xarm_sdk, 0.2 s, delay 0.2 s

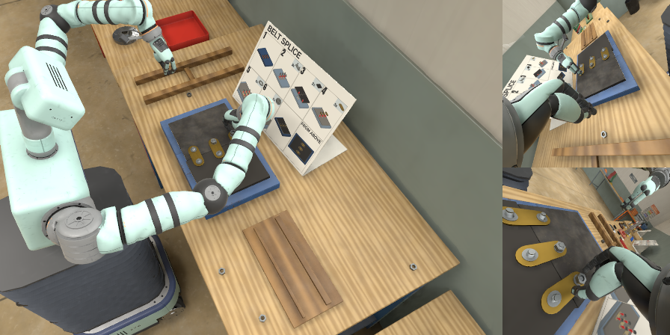R 589 15 912, 0 0 -100, -33 94 0, 19, tips 13 18 104, 13 61 106, 6 37 62. L 471 271 1004, -1 1 -100, -42 91 1, 0, tips 11 -41 102, 17 -35 103, 3 -39 104. Base. Camera 290 -717 1887, 25 50 -83, 90 -44 0
right.set_servo_cartesian([589.2, 15.5, 912.2, -179.9, 0.1, -160.5])
right.set_gripper_position(196)
right.move_thumb(12.8, 17.8, 104.5)
right.move_index(13.0, 61.3, 105.5)
right.move_middle(5.7, 36.6, 62.0)
left.set_servo_cartesian([470.8, 270.9, 1003.7, 179.3, -0.4, -155.1])
left.set_gripper_position(0)
left.move_thumb(11.0, -41.4, 101.7)
left.move_index(17.3, -34.9, 102.8)
left.move_middle(3.4, -39.2, 104.0)
base.move(0.0, 0.0, 0.0)

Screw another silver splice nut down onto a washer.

right.set_servo_cartesian([589.8, 16.7, 912.4, -179.6, -0.2, -139.9])
right.set_gripper_position(198)
right.move_thumb(12.9, 17.6, 104.5)
right.move_middle(5.7, 36.7, 62.1)
left.set_servo_cartesian([470.6, 271.3, 1003.6, 179.4, -0.4, -155.1])
left.move_thumb(14.4, -47.0, 99.4)
left.move_index(17.0, -33.3, 101.9)
left.move_middle(3.6, -37.2, 103.0)
